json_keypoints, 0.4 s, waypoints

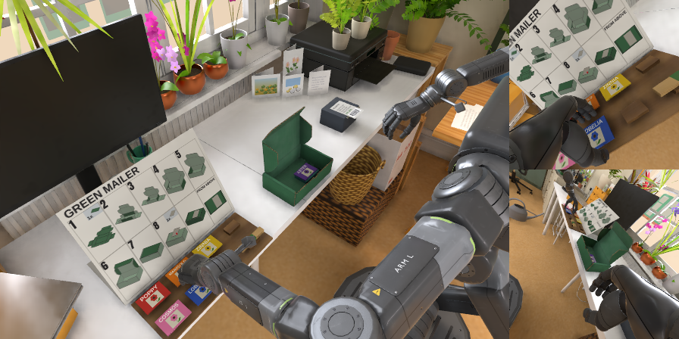R 295 -243 877, 11 13 -99, 64 75 17, 31, tips 15 24 124, 21 70 126, 4 70 125, -13 71 122, -28 72 109. L 452 516 776, 0 -1 -100, -100 0 0, 64, tips 15 -7 125, 21 -86 126, 4 -86 125, -13 -87 122, -27 -85 110. Base. Camera 52 760 1609, 48 -54 -69, -76 -65 -2
{"right": {"points": [281.7, -258.5, 995.8, 278.6, -262.2, 873.2, 311.1, -223.7, 881.8], "thumb": [14.7, 24.0, 124.5], "index": [21.1, 70.1, 125.7], "middle": [3.5, 70.1, 125.5], "ring": [-12.8, 70.5, 121.6], "little": [-27.9, 72.5, 109.2]}, "left": {"points": [451.5, 517.4, 896.2, 409.8, 516.2, 776.1, 493.7, 516.2, 776.3], "thumb": [14.9, -7.4, 124.5], "index": [20.9, -86.4, 125.5], "middle": [4.0, -86.4, 125.4], "ring": [-12.8, -86.7, 121.9], "little": [-27.0, -85.2, 110.3]}, "base": [0.0, 0.0, 0.000]}

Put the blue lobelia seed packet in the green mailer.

{"right": {"points": [281.7, -258.7, 995.8, 278.4, -262.5, 873.2, 311.0, -223.8, 881.9], "thumb": [14.9, 24.6, 124.5], "index": [21.0, 70.1, 125.7], "middle": [3.5, 70.2, 125.4], "ring": [-12.7, 70.6, 121.5], "little": [-27.9, 72.6, 109.2]}, "left": {"points": [450.5, 516.4, 882.6, 408.6, 515.6, 762.5, 492.9, 515.7, 762.7], "thumb": [14.8, -7.8, 124.5], "index": [20.8, -85.7, 125.5], "middle": [4.1, -85.9, 125.4], "ring": [-12.8, -86.1, 121.9], "little": [-28.0, -89.5, 108.6]}}
